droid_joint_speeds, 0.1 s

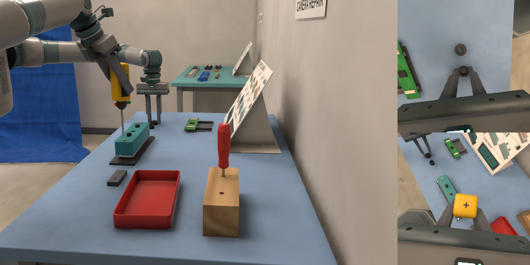R joints 106 55 -84 125 -87 74 -149, 564 -181 228, 38 34 -86, 66 -75 0, 42. L joints 86 40 -89 97 87 -88 -44, 632 225 15, 0 0 -100, -98 19 0, 29. Torso joints 571. Camera 695 -1205 402, 8 95 -30, 100 -9 0

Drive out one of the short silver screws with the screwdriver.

[-0.05, 0.07, 0.01, 0.09, -0.11, -0.10, 0.03, 0.75, 0.00, 0.00, 0.00, 0.01, 0.00, 0.00, 0.00, 0.66, 0.000]
